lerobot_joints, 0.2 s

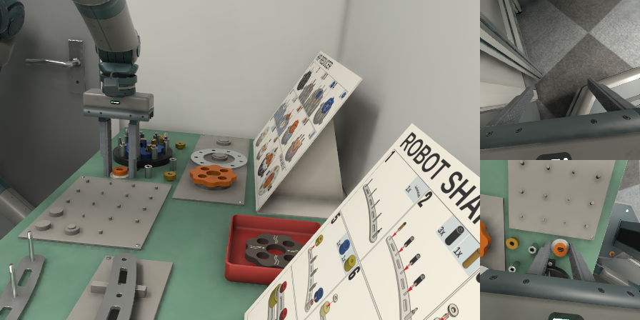R joints 111 15 -118 120 -82 61 8, 463 -22 863, 0 0 -100, -100 0 0, 41. L joints -26 5 -11 83 0 -29 1, 287 191 298, 44 -10 -89, -20 -98 1, 128. Torso joints 626. Camera 728 -851 1218, -2 94 -35, 100 5 8
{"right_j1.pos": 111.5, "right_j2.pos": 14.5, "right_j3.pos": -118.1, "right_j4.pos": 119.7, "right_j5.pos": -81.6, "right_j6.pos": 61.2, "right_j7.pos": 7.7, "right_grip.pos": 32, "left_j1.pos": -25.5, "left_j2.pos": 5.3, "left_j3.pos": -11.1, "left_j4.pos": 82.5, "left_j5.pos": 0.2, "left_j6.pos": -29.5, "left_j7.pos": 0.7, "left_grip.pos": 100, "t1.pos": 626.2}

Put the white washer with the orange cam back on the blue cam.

{"right_j1.pos": 112.7, "right_j2.pos": 15.0, "right_j3.pos": -116.9, "right_j4.pos": 119.8, "right_j5.pos": -79.7, "right_j6.pos": 62.2, "right_j7.pos": 6.8, "right_grip.pos": 24, "left_j1.pos": -25.5, "left_j2.pos": 5.3, "left_j3.pos": -11.1, "left_j4.pos": 82.5, "left_j5.pos": 0.2, "left_j6.pos": -29.5, "left_j7.pos": 0.7, "left_grip.pos": 100, "t1.pos": 626.3}
